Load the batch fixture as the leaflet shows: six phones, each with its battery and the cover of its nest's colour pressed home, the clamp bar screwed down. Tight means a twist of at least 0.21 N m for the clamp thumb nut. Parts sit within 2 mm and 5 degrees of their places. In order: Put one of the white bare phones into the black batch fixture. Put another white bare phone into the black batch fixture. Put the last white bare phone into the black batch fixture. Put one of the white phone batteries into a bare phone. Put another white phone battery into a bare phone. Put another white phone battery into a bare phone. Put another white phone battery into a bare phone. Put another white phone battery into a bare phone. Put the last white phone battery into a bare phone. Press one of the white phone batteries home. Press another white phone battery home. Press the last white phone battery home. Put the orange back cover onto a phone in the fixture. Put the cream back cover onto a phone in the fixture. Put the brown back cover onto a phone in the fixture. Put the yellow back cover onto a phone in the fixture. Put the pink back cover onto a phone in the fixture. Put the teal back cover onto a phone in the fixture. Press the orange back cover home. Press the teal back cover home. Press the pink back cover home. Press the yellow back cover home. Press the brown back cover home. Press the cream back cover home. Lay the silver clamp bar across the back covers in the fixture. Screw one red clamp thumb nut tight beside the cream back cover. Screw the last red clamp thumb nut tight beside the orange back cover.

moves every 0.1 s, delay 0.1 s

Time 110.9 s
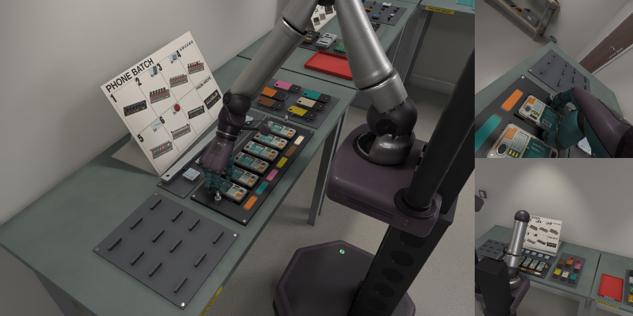C542 R490681424502600498448500414043t515516625i524575626m507575625r490543556l478542551e550558458

Ri500504500m500503500
Ri500504500
hold
Ri501504500m500499500
hold
Rt500498500
hold
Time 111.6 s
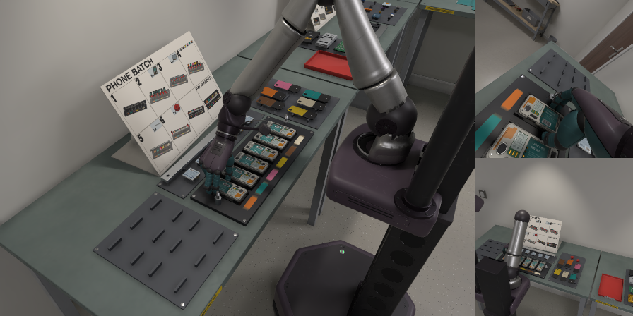C542 R490681424502600498448500415049t515514625i523578626m507578625r490543556l478542551e550558458

Rt500498499i501504499
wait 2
R502495499
R502490499i501504501
R502480499t500498500
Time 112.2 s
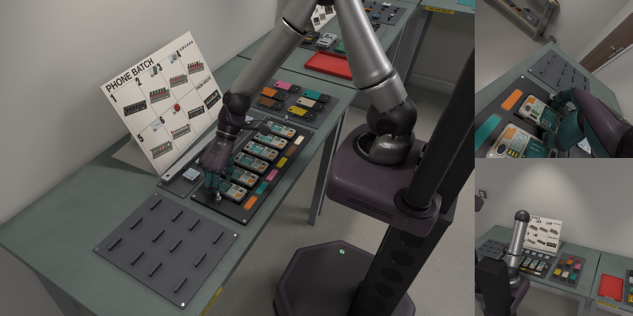C542 R490681424502600498448500415049t515514624i524579625m507578625r490543556l478542551e550557458

R500474500t500500501
R494471504
R486475510
R476484516500501501500t500501500i500497500m500501500r500499502l500499501
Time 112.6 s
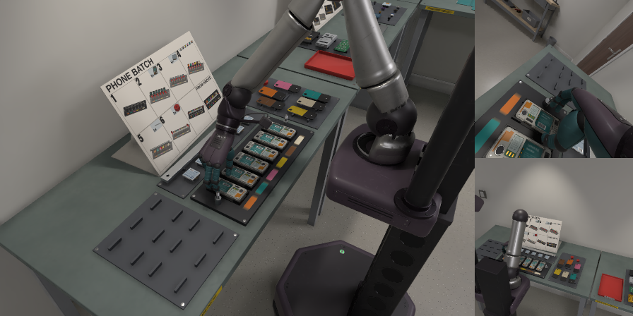C542 R490674424502600498448500415052t515513624i524582626m507578625r490543556l478542551e555554455

R468492520501501501500t500502500i499496500r500498506l501497503
R463499523501502501500r500499504l501498506
R460502524501502501500r500499503l501499504e477516504
R462503523501502502500r501498504
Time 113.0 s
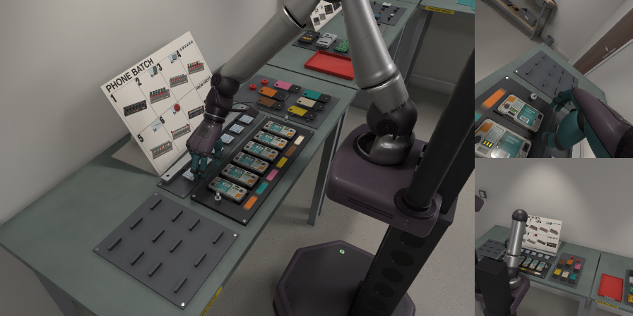C542 R480670430502600499447500415049t515514625i524579626m507578625r490541560l478540554e552555455

R466505521l500500502
R475512516r500499503
R484519511501501501500l500500502
R492521506r500501502l500499502
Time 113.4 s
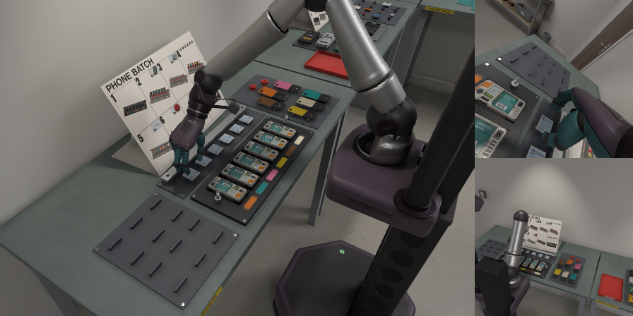C542 R468672437501600499446500416049t515515625i524579626m507579625r490539564l478540557e545561457

R497517502r500501501l500500501
R500510500r500501501l500500501
hold
hold
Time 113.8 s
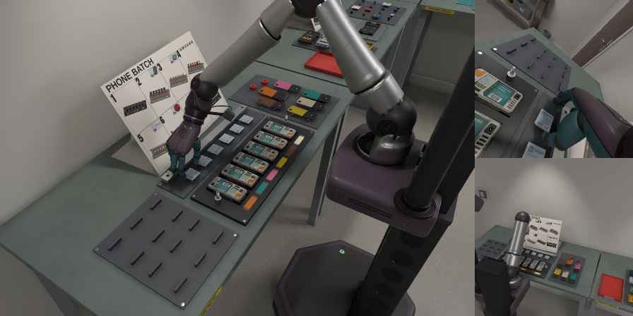C542 R466678438500600500445500416049t515515625i524579626m507579625r490540566l478539559e541565459

hold
hold
R501501501t500503500i500498500m499498500
R501503501t500508499i500496499m499496499r500500498l501500499
R502505501t500503500i500498500m500498500r500500499l501500500
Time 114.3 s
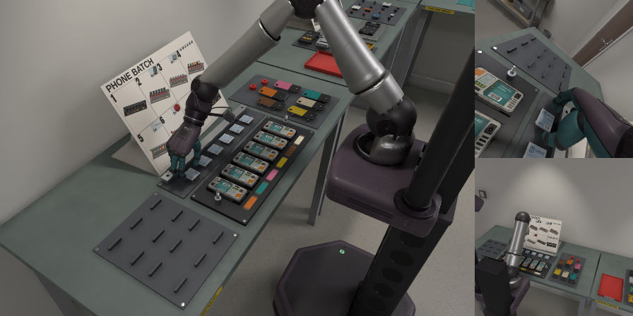C542 R466679438500600500445500416046t515516625i523577626m506578625r490540566l478539559e541565459

R502506501t500499500r500500501
R502506501i500501500m500501500r500500501
R501506501m500501500
hold
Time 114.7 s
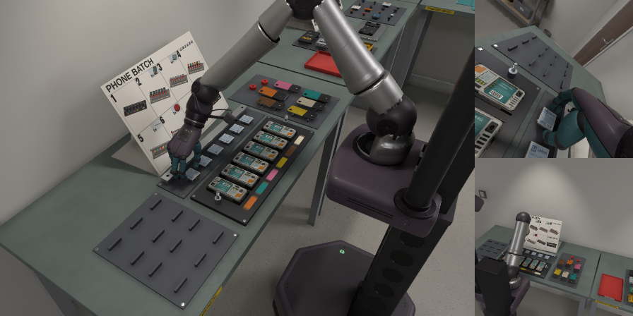C542 R466681438500600500445500416044t515517624i523576625m506576625r490540566l479539559e540566460

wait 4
R501500500
hold
hold
hold
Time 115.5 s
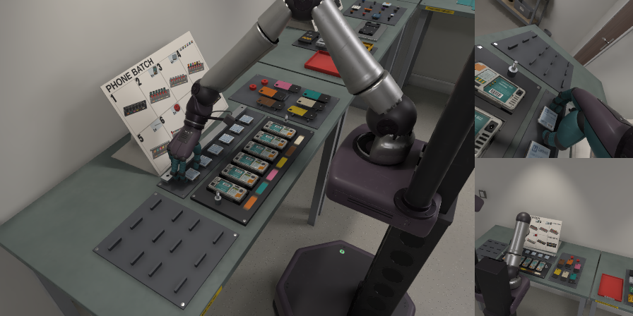C542 R466682438500600500445500416045t515517624i524576625m506577625r490540566l479539559e539567461

Rt500505500i500495500m500495500
hold
Rt500505500m500495500
Rt500504500i500496500m500495500
Rt500499500i500496500m500495500
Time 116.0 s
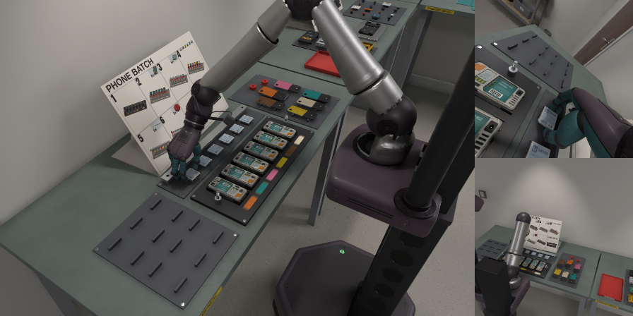C542 R466682438500600500445500416036t515521624i524572625m506572625r490540566l479539559e539567461

Rt500501500i501500500m500499500
Rt500507498i500499499m500499499r500500499l500500499
Rt501514497i499498499m500498498r500500497l500500497
Rt501514497i499495499m500495498
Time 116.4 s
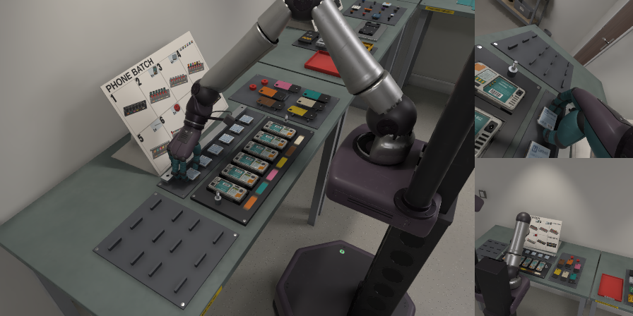C542 R466682438500600500445500416035t515521624i524571625m506571625r490540566l479539559e539567461

Rt501511498i499493499m500494498r500500497l501500497
Rr500500497
R501498500r500500497l500500498
R501494500r500500497l500500498
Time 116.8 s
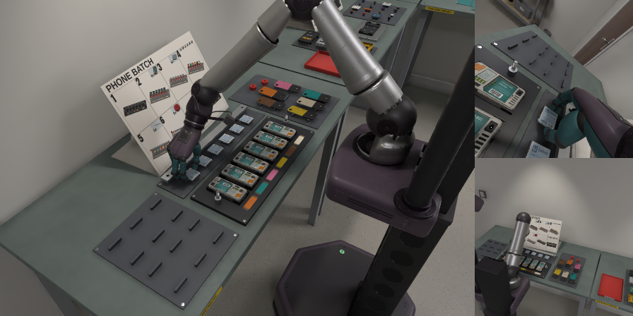C542 R466682438500600500445500416033t515523624i523571625m507571625r490540562l479539556e539567461

R501489500
R501484500r500501497l500501498
R504481499
R509479496501499502500
